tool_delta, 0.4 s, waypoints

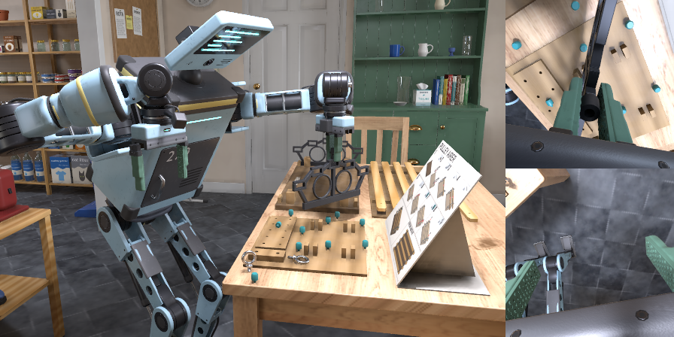R -199 243 939, 0 100 0, -59 0 -80, 110. L 234 280 1302, 1 100 -1, 59 -1 -81, 17. Base. Camera 1250, 0 23 97, 100 2 0

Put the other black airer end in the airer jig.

R500500500 L554402484501500570483
